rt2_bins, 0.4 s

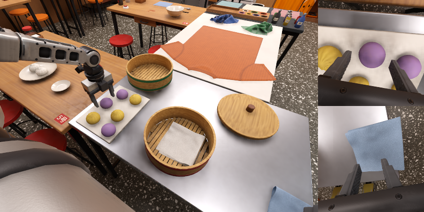R 343 -261 876, 2 17 -99, -6 -98 -17, 40. L 386 503 834, 0 -1 -100, 99 -15 0, 76. Base. Head 32 48. Camera 107 42 1323, 57 35 -74, 53 -85 0

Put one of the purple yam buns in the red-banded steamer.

0 128 128 128 128 128 128 162 128 128 111 128 128 128 79 128 128 128 128 128
